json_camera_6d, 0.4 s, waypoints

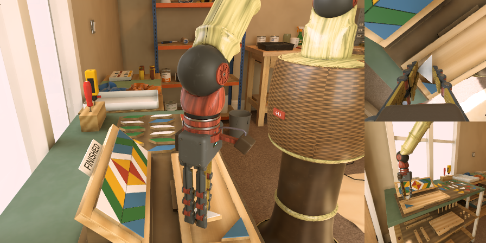R 37 175 549, 1 93 38, 46 -34 82, 34. Base. Camera 445, -1 -93 -37
{"arm": {"position": [0.037, 0.175, 0.549], "rotation": [-0.890, -0.161, 0.428, 0.457, -0.342, 0.821], "gripper": 0.034}, "base": [0.000, 0.000, 0.000]}

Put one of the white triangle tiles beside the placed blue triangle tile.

{"arm": {"position": [0.037, 0.192, 0.532], "rotation": [-0.777, -0.223, 0.588, 0.629, -0.296, 0.719], "gripper": 0.028}, "base": [0.000, 0.000, 0.000]}
